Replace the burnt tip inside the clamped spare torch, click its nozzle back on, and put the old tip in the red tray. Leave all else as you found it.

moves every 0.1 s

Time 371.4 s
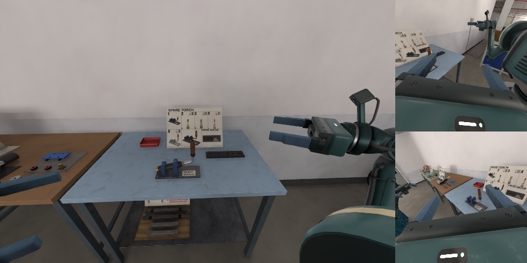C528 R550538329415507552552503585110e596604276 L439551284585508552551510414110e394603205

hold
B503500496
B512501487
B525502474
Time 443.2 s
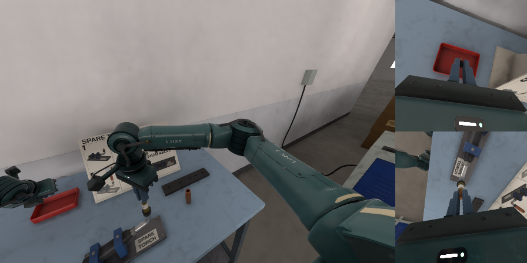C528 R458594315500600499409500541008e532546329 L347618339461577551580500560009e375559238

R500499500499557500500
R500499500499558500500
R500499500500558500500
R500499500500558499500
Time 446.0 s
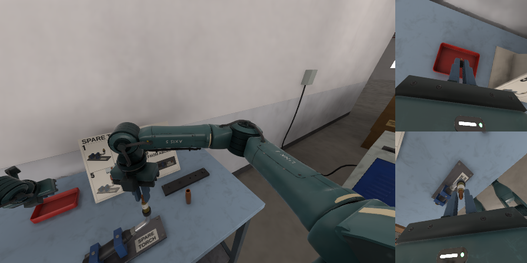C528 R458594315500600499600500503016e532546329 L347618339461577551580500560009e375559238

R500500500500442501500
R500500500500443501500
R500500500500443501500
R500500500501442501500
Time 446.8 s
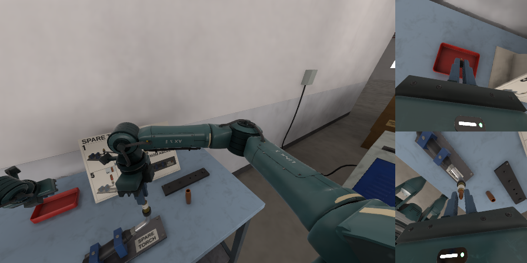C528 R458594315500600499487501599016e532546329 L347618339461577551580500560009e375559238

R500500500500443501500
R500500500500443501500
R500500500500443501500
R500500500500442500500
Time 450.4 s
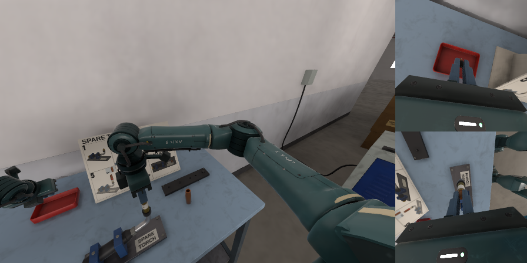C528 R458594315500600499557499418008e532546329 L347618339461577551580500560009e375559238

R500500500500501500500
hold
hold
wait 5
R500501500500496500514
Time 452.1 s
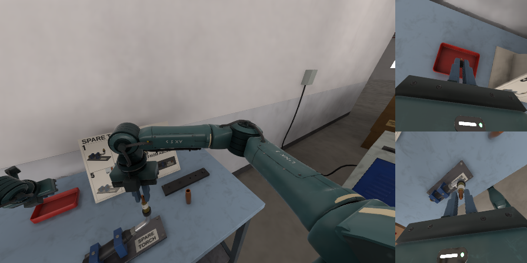C528 R458594315500600499598501520016e532546329 L347618339461577551580500560009e375559238

R500500500500452500484
R500500500500466500500
R500500500501485500500
R500500500500513500500
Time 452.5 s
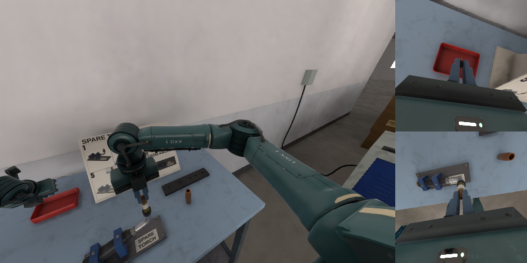C528 R458594315500600499584500554008e532546329 L347618339461577551580500560009e375559238

R500500500500536500500
R500500500500548500500
R500500500500551500500
R500500500500551500500
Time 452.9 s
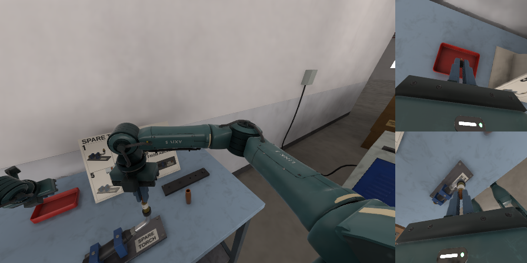C528 R458594315500600499599500489008e532546329 L347618339461577551580500560009e375559238

R500500500500551500500
R500500500499551500500
R500500500499549500500
R500500500500538500500
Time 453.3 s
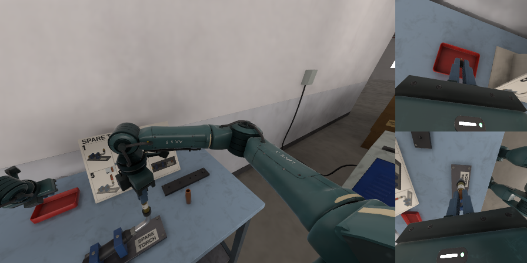C528 R458594315499600499569500428009e532547329 L347618339461577551580500560009e375559238

R500500500500526499500
R500500500500513499500
R500500500500505500500
hold
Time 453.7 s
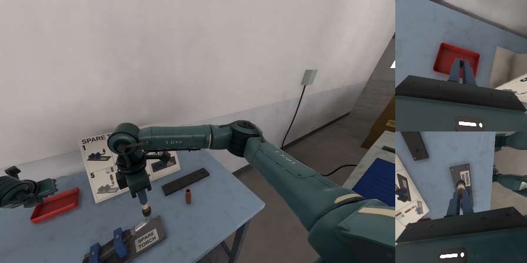C528 R458594315500600499556500417008e532547329 L347618339461577551580500560009e375559238

hold
R500500500500500500514
hold
hold
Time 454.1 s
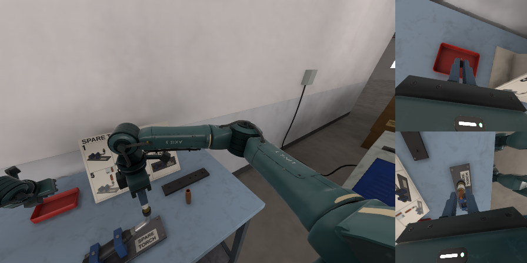C528 R458594315500600499556500417022e532547329 L347618339461577551580500560009e375559238

hold
R500499500
R500493500
R501484501500499500500
R503476503501492501500
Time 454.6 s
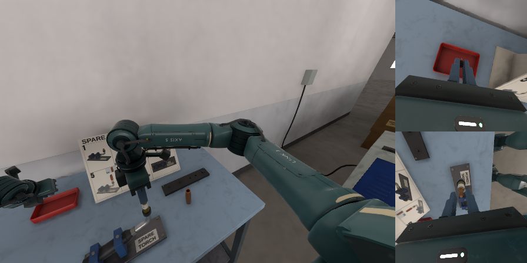C528 R458591315500600499557500418022e532545329 L347618339461577551580500560009e375559238

R508473506502484502540
R518480514506477504540
R528492523510473506540
R534502528514472507533
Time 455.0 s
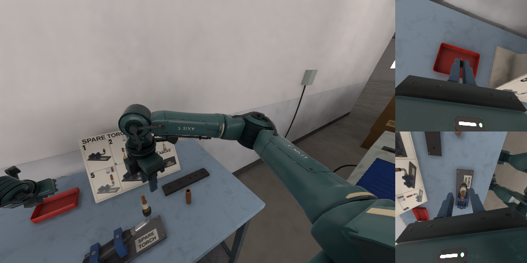C528 R465583321493600507578510439041e542541331 L347618339461577551580500560009e375559238

R534510527515472506500
R532519523517472505500
R529527520518473503500
R528533518519474501500e546511492
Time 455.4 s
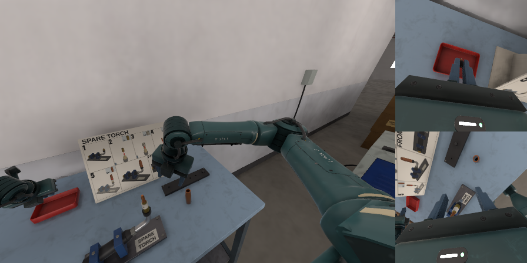C528 R478591331479595524594526479065e564546330 L347618339461577551580500560009e375559238

R527535517521474499500e542512489 Le500500500
R526536517522475497500
R524537516522476495500
R517539515519475492500
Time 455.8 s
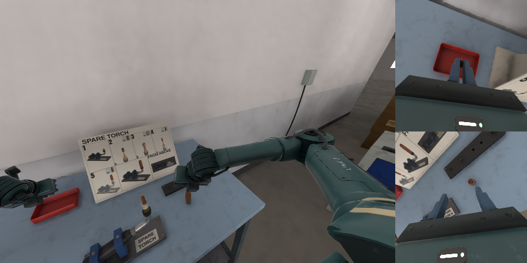C528 R489606338469585543595523522065e580552325 L347618339461577551580500560009e375559238

R509535514516475490500
R503528512513478489500
R499519508509483490500e495501502
R498510504505490494500e493497503
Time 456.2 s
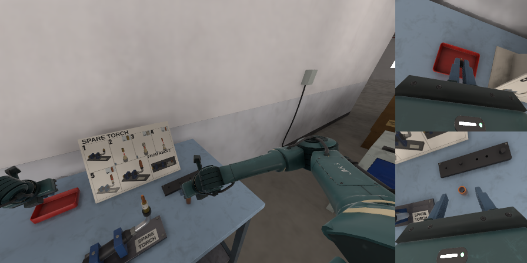C528 R491618342467581548584503554065e582555324 L347618339461577551580500560009e375559238

Re498498501
R500500500
hold
R500501500500501500481
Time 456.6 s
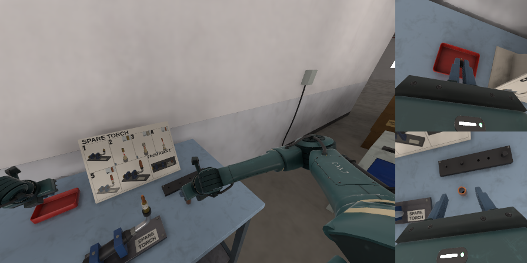C528 R491619343466581548582500557065e582555324 L347618339461577551580500560009e375559238

R499505502
R497511504
R495520506
R494526508
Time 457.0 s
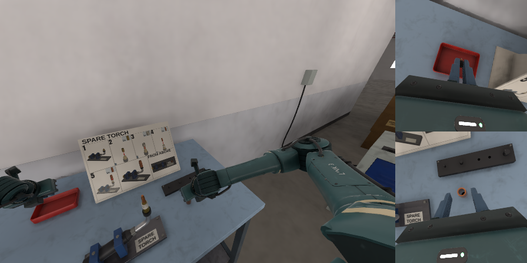C528 R490624344467581549583500556046e580557325 L347618339461577551580500560009e375559238

R494528509
R494527509
R496522507
R497516505e494505501
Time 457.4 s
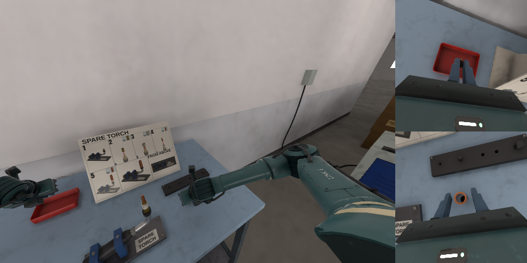C528 R487635348467581548583500556046e576563325 L347618339461577551580500560009e375559238

R499508503
hold
hold
R500500499500500500460
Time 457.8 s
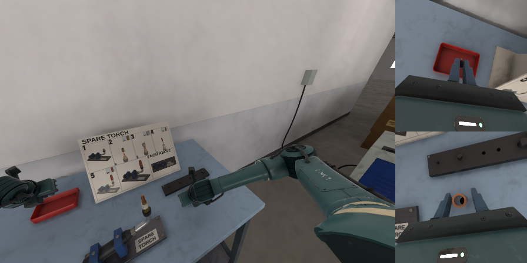C528 R487637348467581549583500556046e575564325 L347618339461577551580500560009e375559238

R500500500500500500460
R499500500500500500460
R500500500500500500467
hold
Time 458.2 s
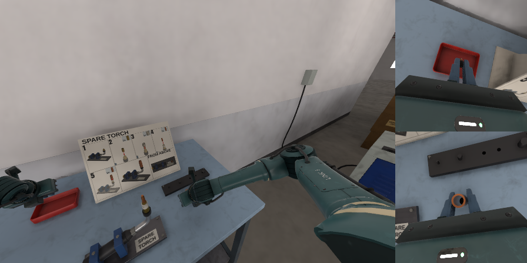C528 R487637348467581549583500556026e575564325 L347618339461577551580500560009e375559238

hold
R500498500
R500492500
R499484500
R499473500
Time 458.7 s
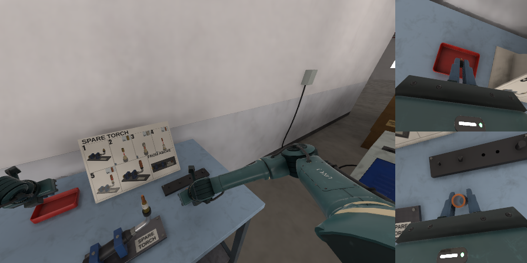C528 R487634348467581548583500556026e576562325 L347618339461577551580500560009e375559238

R498463498500499500500
R496455494499497500500e505475503
R493452488499496500500e502472504
R490452482500494500500
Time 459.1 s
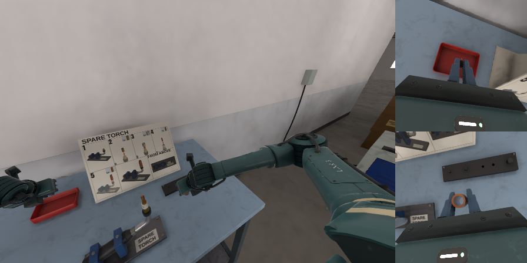C528 R485616346465581547581501559026e577553326 L347618339461577551580500560009e375559237

R487454478500493500500
R484455474500491500500
R483457472500490500500
R483458471500490500500e487475503
